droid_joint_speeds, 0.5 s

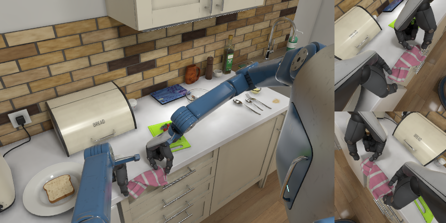R joints 20 60 -49 127 28 -75 82, 548 -283 937, -12 20 -97, 93 -33 -19, 23, tips 22 35 176, 21 97 178, 9 61 105, -14 57 94, -30 55 85. L joints 69 12 -94 77 80 -52 -1, 671 -158 938, -20 13 -97, -35 92 19, 22, tips 21 -36 176, 21 -97 179, 9 -61 105, -14 -57 94, -30 -55 85. Torso joints 568. Camera 370 439 1765, 16 -80 -58, -98 -19 -2

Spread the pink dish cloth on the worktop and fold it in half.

[0.00, -0.02, -0.01, 0.01, -0.02, -0.02, 0.01, 0.83, 0.000, 0.000, 0.000, 0.000, -0.002, 0.000, 0.000, 0.000, 0.000, 0.000, 0.000, 0.000, 0.000, 0.000, 0.000, 0.00, 0.03, -0.01, 0.04, -0.01, 0.01, 0.02, 0.83, 0.000, 0.000, 0.000, -0.001, 0.001, -0.002, 0.000, 0.000, 0.000, 0.000, 0.000, 0.000, 0.000, 0.000, 0.000, 0.000]
